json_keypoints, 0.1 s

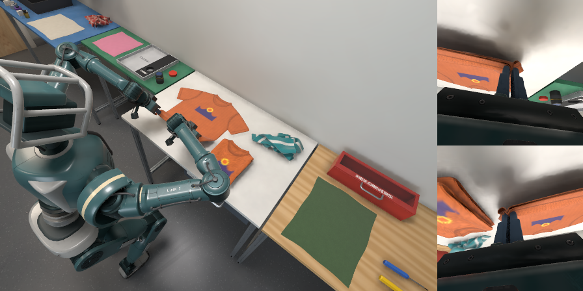R 483 -155 885, 50 0 -87, 1 100 0, 3. L 477 98 885, 49 -1 -87, 1 100 0, 5. Base. Camera 6 -595 1690, 51 33 -80, 64 -77 9
{"right": {"points": [423.2, -154.3, 989.2, 483.0, -166.3, 885.2, 483.3, -143.4, 885.2]}, "left": {"points": [418.8, 99.3, 989.9, 477.2, 110.9, 885.0, 476.8, 86.1, 885.0]}, "base": [0.0, 0.0, 0.000]}

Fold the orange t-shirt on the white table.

{"right": {"points": [442.6, -150.7, 1015.2, 502.4, -161.3, 911.2, 502.6, -141.3, 911.2]}, "left": {"points": [438.0, 102.6, 1014.8, 496.5, 115.3, 910.0, 496.2, 88.8, 910.0]}}
